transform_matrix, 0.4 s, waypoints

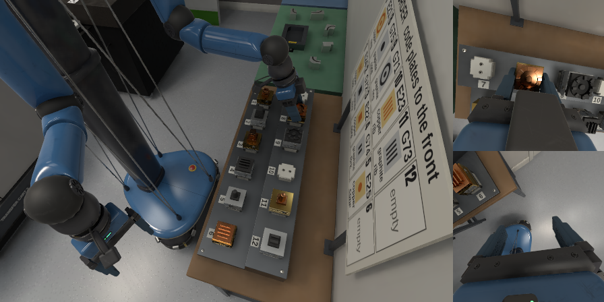R 342 -416 131, 20 -5 -98, -25 -97 0, 94. L 605 134 99, 42 3 -91, 6 -100 -1, 53. Base. Camera 622 -439 685, -25 50 -83, 93 36 -7
right matrix: 0.947 -0.250 0.200 0.342 -0.245 -0.968 -0.054 -0.416 0.207 0.002 -0.978 0.131; gripper: 0.094
left matrix: 0.905 0.063 0.421 0.605 0.055 -0.998 0.032 0.134 0.422 -0.006 -0.906 0.099; gripper: 0.053
base: 0.000 0.000 0.000

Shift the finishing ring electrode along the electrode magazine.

left matrix: 0.909 0.067 0.411 0.608 0.060 -0.998 0.029 0.156 0.412 -0.002 -0.911 0.139; gripper: 0.043
